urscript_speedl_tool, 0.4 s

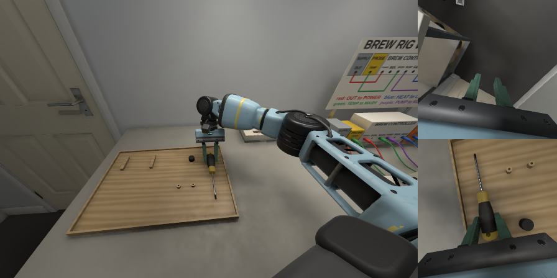R 7 396 409, 4 91 -42, -100 -1 -10, 32. L -651 322 37, -1 100 -1, -91 -1 -42, 30. Base. Head -25 36. Camera 427, 0 59 81, 100 0 0

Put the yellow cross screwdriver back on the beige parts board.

speedl(in_tool([0.000, 0.000, 0.000, 0.00, 0.00, 0.00]), a=5) # right
rq_move(148) # right
speedl(in_tool([0.000, 0.000, 0.000, 0.00, 0.00, 0.00]), a=5) # left
rq_move(185) # left
set_base([0.000, 0.000, 0.000])
set_head([0.00, 0.00])
